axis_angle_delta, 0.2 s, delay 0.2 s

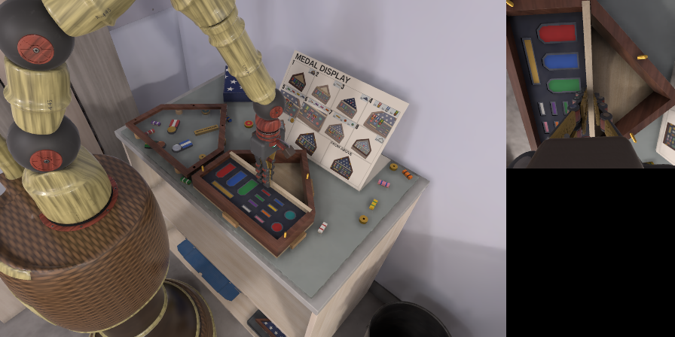R 479 -223 73, -2 -1 -100, 100 -7 -2, 11. Base. Camera -90 -664 909, 51 44 -74, 65 -76 0

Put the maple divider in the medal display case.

position: 0.0 0.0 0.0; rotation: -0.40 0.88 0.26 0.2; gripper: 2.2
base: 0.0 0.0 0.0
